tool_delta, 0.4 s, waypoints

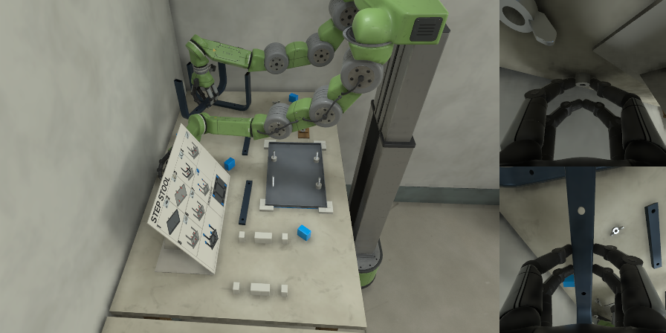R -224 895 1293, 0 100 0, 87 0 -49, 25, tips 18 -20 146, 18 21 147, -18 21 146, -18 -21 146. L -367 995 943, -60 68 -42, 57 0 -82, 16, tips 18 16 146, 18 -17 146, -18 -6 143, -18 6 143. Base. Camera 1874, -3 71 70, 100 4 0

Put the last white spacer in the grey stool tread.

R501499498500500500486t500527487i500461477m500462478r500537479 L488486449500500500485t500490496i500516494m500505498r500495498
